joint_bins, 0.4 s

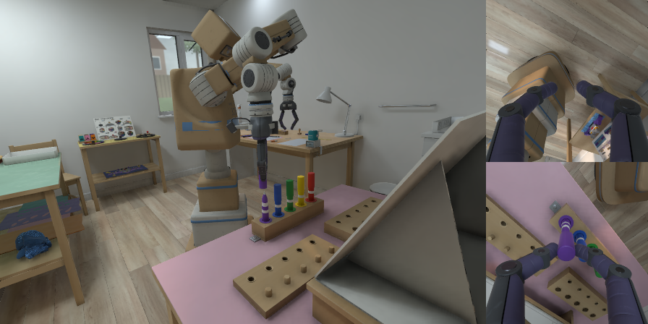R joints 121 5 92 133 67 18 47, 185 -505 176, 0 0 -100, 16 99 0, 15, tips 0 -17 146, 0 14 146. L joints 126 33 -121 104 -72 25 -47, 398 274 197, 0 0 -100, 91 -42 0, 23, tips 0 20 146, 0 -20 147. Torso joints 455. Base. Camera 139 -1101 364, -1 97 -25, 100 -1 -6

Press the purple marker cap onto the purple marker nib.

114 136 144 125 127 108 131 0 128 128 128 128 128 128 128 128 128 128 128 128 128 47 128 128 128 128 128 128 128 128 128 128
